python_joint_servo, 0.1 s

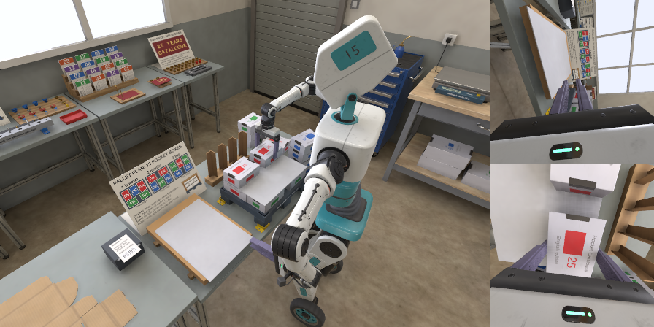R joints 92 33 -102 102 -90 79 -10, 448 -128 183, 0 0 -100, 98 -20 0, 111. L joints -43 92 -60 115 80 89 -115, 236 403 155, 97 -19 -18, 17 -3 98, 19. Torso joints 384. Base. Camera -64 998 1122, 38 -67 -64, -87 -50 0
right.servo_j([1.612, 0.581, -1.772, 1.777, -1.573, 1.387, -0.178])
right.gripper.move(0.111)
left.servo_j([-0.753, 1.606, -1.046, 2.005, 1.391, 1.545, -2.009])
left.gripper.move(0.019)
torso.move(0.384)
base.move(0.000, 0.000, 0.000)

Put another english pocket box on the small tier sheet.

right.servo_j([1.620, 0.597, -1.767, 1.792, -1.567, 1.394, -0.179])
right.gripper.move(0.101)
left.servo_j([-0.753, 1.604, -1.046, 2.004, 1.390, 1.546, -2.010])
